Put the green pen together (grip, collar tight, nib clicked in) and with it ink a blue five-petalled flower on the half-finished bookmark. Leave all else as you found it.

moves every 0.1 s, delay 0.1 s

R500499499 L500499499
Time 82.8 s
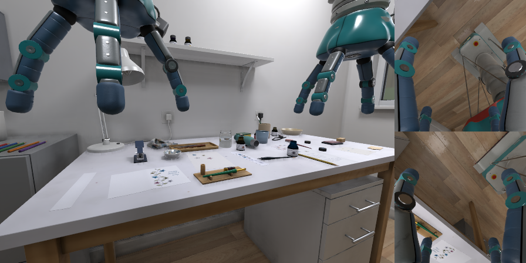C508 R557500315500600500409500458126t500427623i572500623m500572623r428500623e625469304 L478498296500600500591500542126t500573623i573500623m500427623r427500623e414464270 E476508

E503510
E511536
E521569
E530597
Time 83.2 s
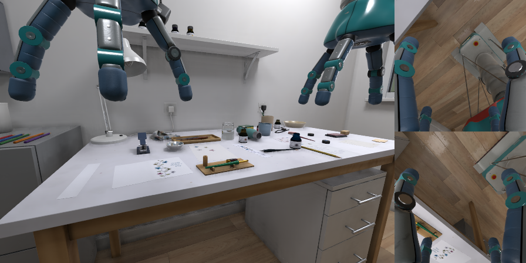C511 R557500315500600500408500460126t500427623i572500623m500572623r428500623e624470303 L478498297500600500591500541126t500573623i573500623m500427623r427500623e413464272 E477513

E533607
E530597
E521568
hold
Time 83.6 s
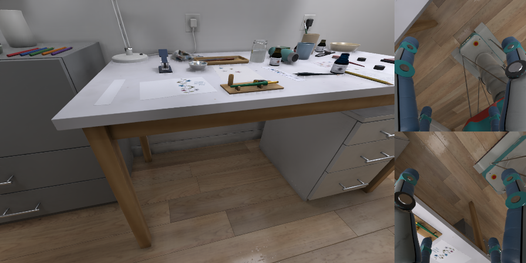C535 R567489306500600500404500473126t500427623i572500623m500572623r428500623e632458285 L486487299500600500596500528126t500573623i573500623m500427623r427500623e418453283 E484537

hold
hold
hold
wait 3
E503487
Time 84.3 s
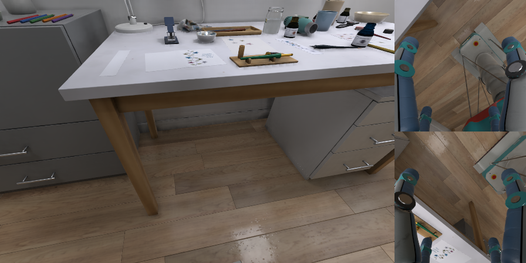C542 R571489303500600500403500474126t500427623i572500623m500572623r428500623e635458281 L490486297500600500597500526126t500573623i573500623m500427623r427500623e422453283 E486542

E509462
E517432
E521413
E520416
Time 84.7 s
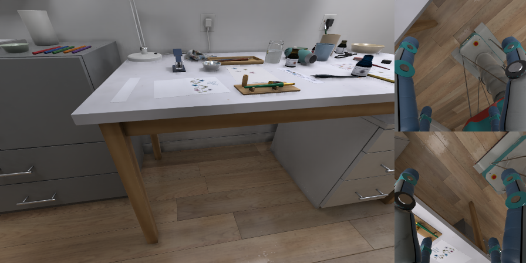C536 R574490295500600500403500477126t500427623i572500623m500572623r428500623e638459270 L493487291500600500597500523126t500573623i573500623m500427623r427500623e425454279 E488532

E514440
hold
hold
hold
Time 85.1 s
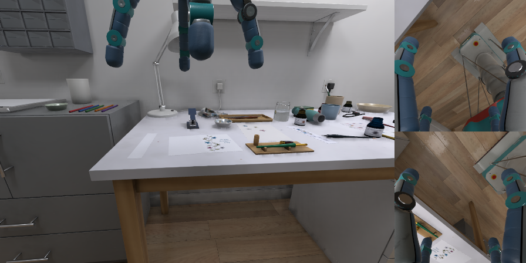C518 R579496293500600500401500485126t500427623i572500623m500572623r428500623e641465263 L498494295500600500599500516126t500573623i573500623m500427623r427500623e429460288 E492517

hold
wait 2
R497501506500493500500t500502500i498500500m500498500r502500500e498502506
R494505512500485500500t500511500i489500500m500489500r511500500e496503511
R491507517501478500500t500512500i488500500m500488500r512500500e493500514
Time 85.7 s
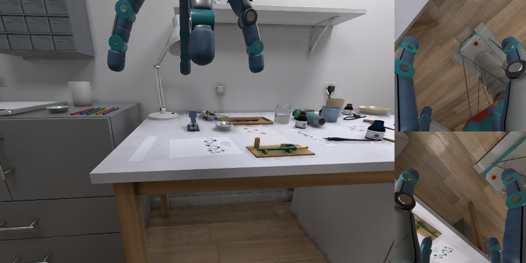C517 R579497293500600500402500481126t500428623i572500623m500572623r428500623e641466264 L498494295500600500599500515126t500573623i573500623m500427623r427500623e429460288 E492517

R491508519501473500500t500510499i489500499m500489499r511500499e491498515
R491508520501469500500t500507499i490500499m500490499r510500499e492498514
R491508519501467500500t500506500i489500500m500489500r511500500e492504515
R491507517501467500500t500505500i488500500m500488500r512500500e491504515
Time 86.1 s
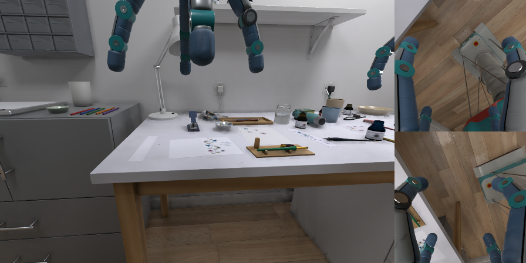C517 R572500303500600501416500446103t500441623i558500623m500558623r442500623e634465271 L495494297500600500599500515126t500573623i573500623m500427623r427500623e426460290 E492517

R492507516501467500500t500506500i488500500m500488500r512500500e492504513
R492506516501466500500t500507500i488500500m500488500r512500500e492506513
R492506515501466500500t500508500i488500500m500488500r512500500e491510514
R493506515501467499500t500509500i488500500m500488500r512500500e492503511 Le500501501
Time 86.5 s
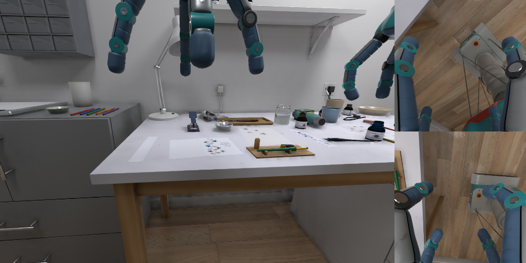C517 R569505312499600501452501412083t500448623i544500623m500544623r456500623e631469278 L496495298500600500599500515126t500573623i573500623m500427623r427500623e427461291 E492517

R493506514501467499500t500509500i488500500m500488500r512500500e493501510
R493505513501467500500t500510500i488500500m500488500r512500500e493503509
R494506513501467500500t500512500i489500500m500489500r511500500e492509510
R494505514501466499500t500512500i495500500m500495500r505500500e491509511
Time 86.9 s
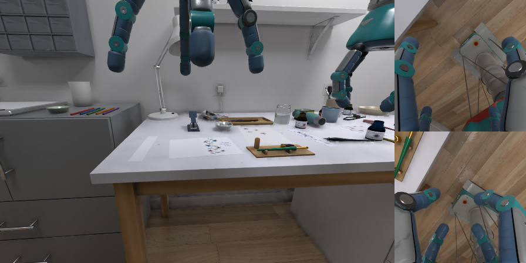C517 R565507317499600502500502400058t500459623i531500623m500531623r469500623e627470282 L495494297500600500599500515126t500573623i573500623m500427623r427500623e426460290 E492517

R493505513501466499500t500512500i496500500m500496500r504500500
R493505513501467499500t500504499i494500498m500494498r506500498
R493506513501467499500t500512496i478500491m500478491r522500491e491501509
R493505514501467499500t500503500i498500500m500498500r502500500e493495507
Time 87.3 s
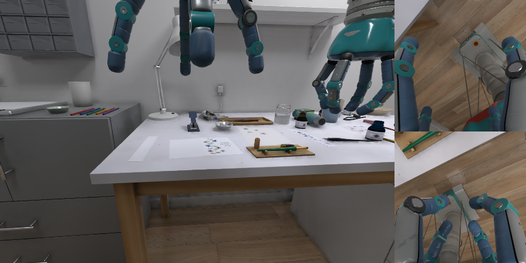C517 R563511324499600503548503412038t500473623i524500623m500524623r476500623e624474288 L496495298500600500599500515126t500573623i573500623m500427623r427500623e427461292 E492517

R494504513501467499500t500511496i488500494m500488494r512500494 L500498499
R494505513501466499500t500499502i510500504m500510504r490500504
R493506514501466499500
R493505514501467499500
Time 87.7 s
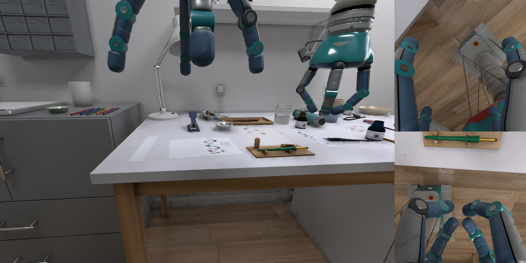C517 R560514330499600504584502446019t500481620i513500619m500513619r487500619e620474291 L496495298500600500599500515126t500573623i573500623m500427623r427500623e427461292 E492517

R493505514501467499500
R493506514501466499500
R492506515501466498500
R492506516501467498500i501500500m500501500r499500500
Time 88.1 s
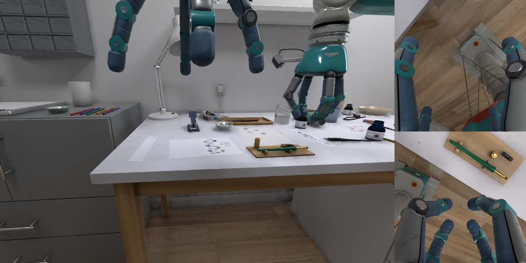C517 R559517334499600504600501493032t500477623i522500623m500522623r478500623e619476293 L498494295500600500599500515126t500573623i573500623m500427623r427500623e429461288 E492517

R492506516501467498500
R492507517501467499500
R491507518501468499500
R491507517501471498500
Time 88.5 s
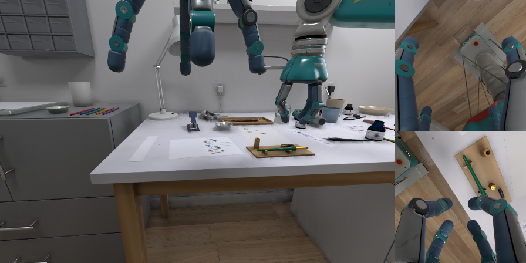C517 R555520342499600505591498541033t500477623i523500623m500523623r477500623e613478297 L498494295500600500599500515126t500573623i573500623m500427623r427500623e429460288 E492517

R492507516501474498500
R494510513501479499500
R496513509501483499500
R498515505501490499500
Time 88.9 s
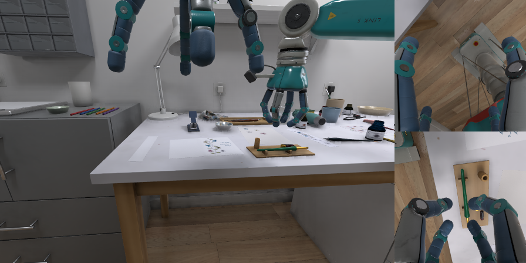C517 R549524350499600506569496572033t500477623i523500623m500523623r477500623e604480301 L495494297500600500599500515126t500573623i573500623m500427623r427500623e426460290 E492517

R499513502
R500508500
hold
hold
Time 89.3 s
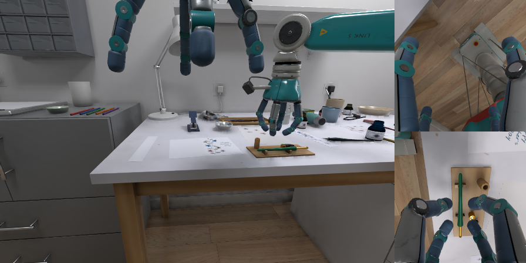C517 R551530351500600507562495578033t500477623i523500623m500523623r477500623e606482300 L498494295500600500599500515126t500573623i573500623m500427623r427500623e429461288 E492517

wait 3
R500497498
hold
R500497499
hold
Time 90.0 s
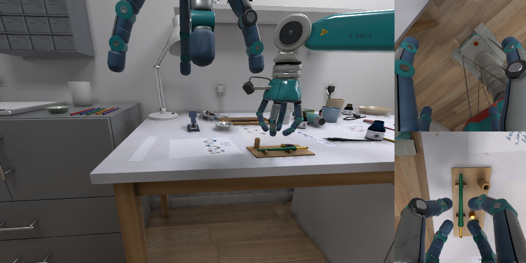C517 R549530351500600507563495578033t500477623i523500623m500523623r477500623e603482301 L495494297500600500599500515126t500573623i573500623m500427623r427500623e426460290 E492517

R500498499
R501499499
R509504500
R517510502500500501500
R522514503
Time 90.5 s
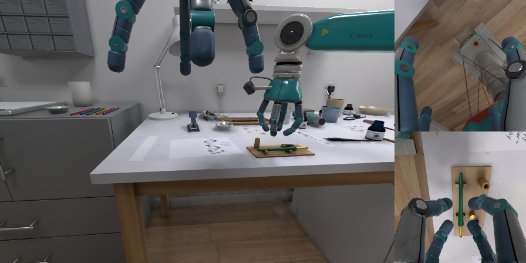C517 R550530352500600507563495578033t500477623i523500623m500523623r477500623e604482300 L495494297500600500599500515126t500573623i573500623m500427623r427500623e426460290 E492517

R523515504
R517517503
R511518502
R506516501
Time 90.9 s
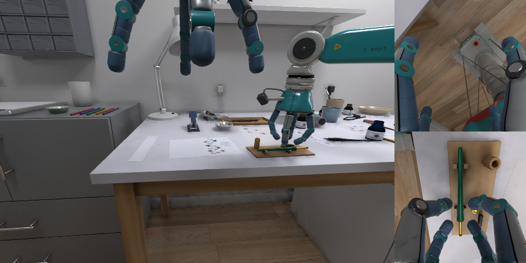C517 R561538352499600507562495578033t500477623i523500623m500523623r477500623e612485296 L498494295500600500599500515126t500573623i573500623m500427623r427500623e429461288 E492517

R502512501
R500505500
hold
R500499499
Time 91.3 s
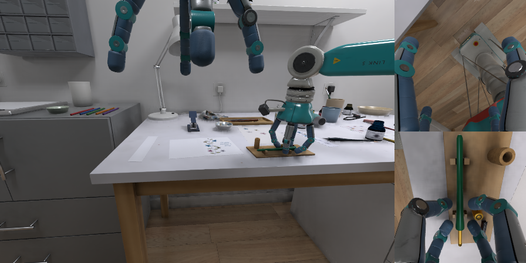C517 R563543353499600507562495578033t500477623i523500623m500523623r477500623e612488296 L498494295500600500599500515126t500573623i573500623m500427623r427500623e429461288 E492517

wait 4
Rt500504500i496500500m500496500r504500500
Rt500505500i495500500m500495500r505500500
hold
Rt500505500i495500500m500495500r505500500
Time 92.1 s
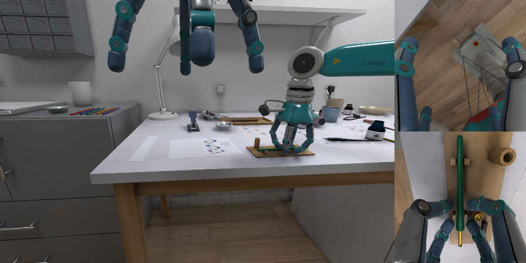C517 R560543354499600507563495578026t500481623i520500623m500520623r480500623e609487297 L495494297500600500599500515126t500573623i573500623m500427623r427500623e426460290 E492517

Rt500505500i495500500m500495500r505500500
Rt500505500i495500500m500495500r505500500
Rt500505500i495500500m500495500r505500500
Rt500505500i495500500m500500499r500500499
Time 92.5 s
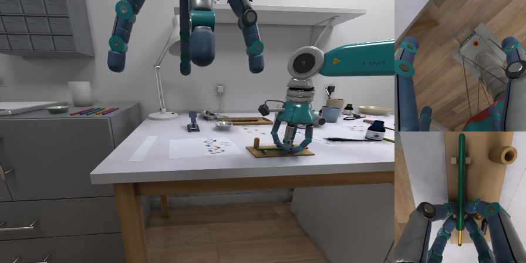C517 R563544353499600507562495578017t500486623i515500623m500516624r484500624e612488296 L498494295500600500599500515126t500573623i573500623m500427623r427500623e429460288 E492517

Rt500503498i495500497m500494497r506500497
R500499499t500506496i489500494m500488494r512500494
Rt500510493i484500490m500482491r518500491
Rt500509495i487500493m500486493r513500493
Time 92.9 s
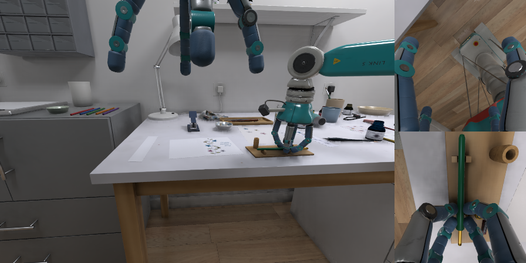C517 R563544353499600507562495578013t500488623i513500623m500514623r486500622e612488296 L498494295500600500599500515126t500573623i573500623m500427623r427500623e429461288 E492517

Rt500506497i490500495m500490496r509500496
Rm500491495
Rm500490495
hold
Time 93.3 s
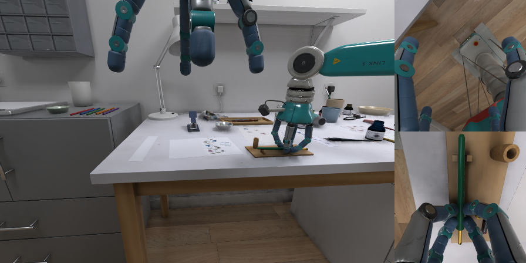C517 R560543354499600507563495578012t500488622i513500622m500513622r487500622e609487297 L495494297500600500599500515126t500573623i573500623m500427623r427500623e426460290 E492517

hold
Rt500503499i495500498m500495498r505500498
Rt500501500i499500500m500499500r501500500
Rt500499500i501500500m500502500r499500500
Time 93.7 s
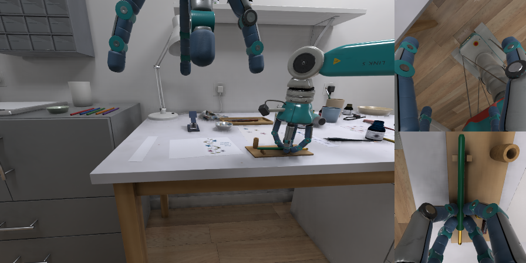C517 R560543354499600507563495578013t500487623i513500623m500514623r487500623e609487297 L495494297500600500599500515126t500573623i573500623m500427623r427500623e426460290 E492517

Rt500497500i503500500m500503500r497500500
Rt500496499i503500499m500503499r497500499
Rr497500500
Ri502500500m500502500
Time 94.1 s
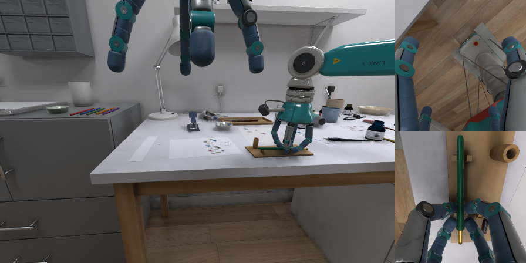C517 R560543354499600507563495578019t500484622i516500622m500517622r484500622e609487297 L495494297500600500599500515126t500573623i573500623m500427623r427500623e426460290 E492517

Rt500499500m500501500
R500499499t500499501m500501501
R500500499t500499501i501500501
Rt500503501i496500501m500497501r504500501
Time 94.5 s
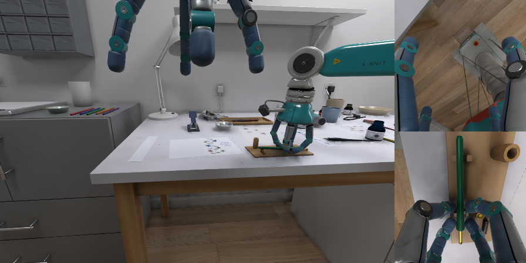C517 R560543354499600507563495578022t500482623i517500623m500518623r483500623e609487297 L495494297500600500599500515126t500573623i573500623m500427623r427500623e426460290 E492517

Rt500504500m500495500
Rt500505500i495500500m500495500r505500500
Rt500505500i494500499m500499499r501500499
Rt500502500i498500499m500498499r503500499
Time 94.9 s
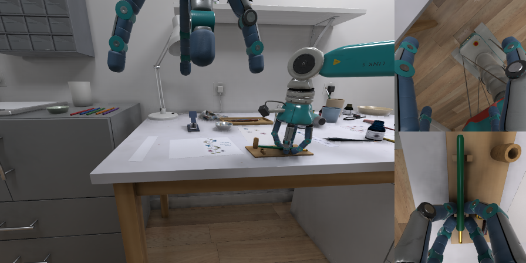C517 R563544353499600507562495578017t500486623i514500624m500516624r485500624e612488296 L498494295500600500599500515126t500573623i573500623m500427623r427500623e429460288 E492517

Rt500504498i492500496m500491496r509500496
Rt500507495i487500493m500485493r516500493
Rt500511493i483500490m500481490r519500490
Rm500484491
